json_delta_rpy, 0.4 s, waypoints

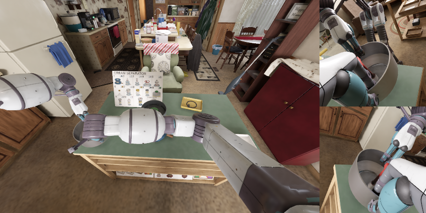R 483 334 907, 0 1 -100, 70 71 1, 0, tips 19 50 152, 25 67 154, 6 68 154. L 621 472 906, 0 -1 -100, 70 72 -1, 0, tips 22 -48 153, 30 -64 155, 5 -65 154. Base. Head 0 45. Camera 191 1 1458, 71 0 -71, 0 -100 0

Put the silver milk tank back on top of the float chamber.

{"right": {"position": {"x": 10.0, "y": -10.0, "z": 70.0}, "rotation": {"roll": -0.4, "pitch": 0.0, "yaw": -0.6}, "thumb": {"thumb_x": 7.0, "thumb_y": 31.9, "thumb_z": -15.1}, "index": {"index_x": 4.0, "index_y": -22.9, "index_z": -10.3}, "middle": {"middle_x": 0.6, "middle_y": -10.7, "middle_z": -5.2}}, "left": {"position": {"x": 0.0, "y": 0.0, "z": 70.0}, "rotation": {"roll": 0.4, "pitch": 0.1, "yaw": -0.3}, "thumb": {"thumb_x": 3.8, "thumb_y": -33.9, "thumb_z": -15.8}, "index": {"index_x": -2.1, "index_y": 24.6, "index_z": -12.3}, "middle": {"middle_x": 1.1, "middle_y": 12.2, "middle_z": -6.1}}, "head": {"pan": 0.2, "tilt": 0.1}}
